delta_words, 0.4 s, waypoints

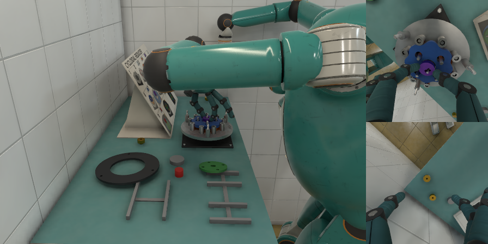R 178 329 1277, 0 100 0, -72 0 -70, 118, tips 0 -54 145, 12 105 127, -12 58 146. L 83 369 923, 22 97 7, -74 12 66, 59, tips 0 20 145, 12 -22 147, -12 -90 136. Base. Camera 452, 0 39 92, 100 0 0

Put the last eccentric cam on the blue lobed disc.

R right 0 close 1t500501500i500500500m500500500 L down 1 near 1 cw 1 close 10t500493498i500510497m500489493 B500500500
